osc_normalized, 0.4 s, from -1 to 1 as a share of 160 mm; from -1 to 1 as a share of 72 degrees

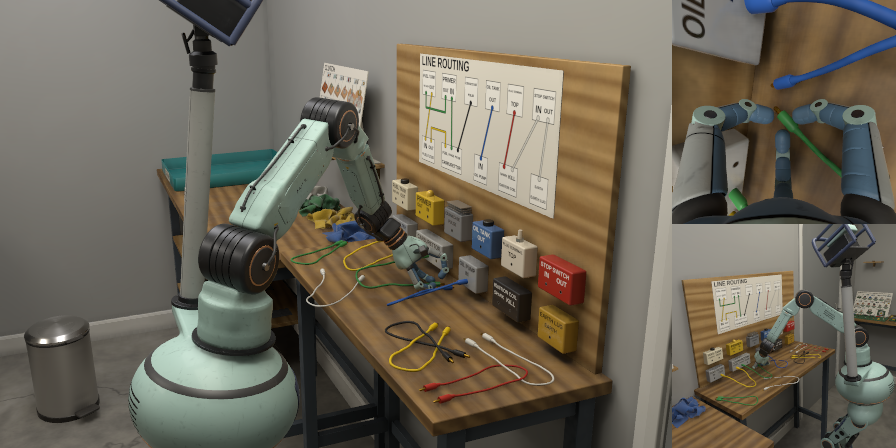R 545 251 10, 60 -26 -75, -69 29 -66, 24, tips 0 -21 133, 18 9 132, -18 8 133. Base. Camera -287 -1295 714, 32 90 -29, 94 -35 -2

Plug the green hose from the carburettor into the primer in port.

[-0.004, 0.006, -0.010, 0.000, 0.000, 0.000, 0.79, 0.000, 0.038, 0.002, -0.024, -0.013, 0.000, 0.034, -0.016, 0.000, 0.000, 0.000, 0.000]
